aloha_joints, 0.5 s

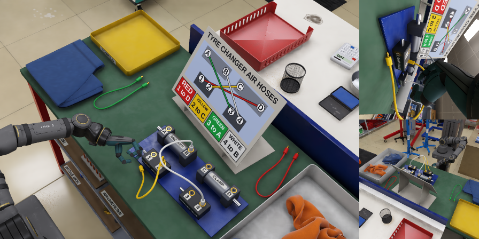R joints 92 -70 105 103 -10 46 35, 487 46 99, -11 -87 -48, 97 -21 15, 6, tips 15 26 90, 15 53 92, 5 36 62. Torso joints 531. Base. Camera 95 -594 1315, 41 45 -80, 77 -63 4
[1.613, -1.229, 1.831, 1.805, -0.179, 0.803, 0.606, 0.07, 0.015, 0.026, 0.090, 0.015, 0.053, 0.092, 0.005, 0.036, 0.062, 0.531, 0.000, 0.000, 0.000]

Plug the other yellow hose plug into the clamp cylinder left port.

[1.510, -1.147, 1.772, 2.027, -0.057, 0.495, 0.774, 0.08, 0.015, 0.026, 0.090, 0.014, 0.054, 0.092, 0.005, 0.036, 0.062, 0.531, 0.000, 0.000, 0.000]
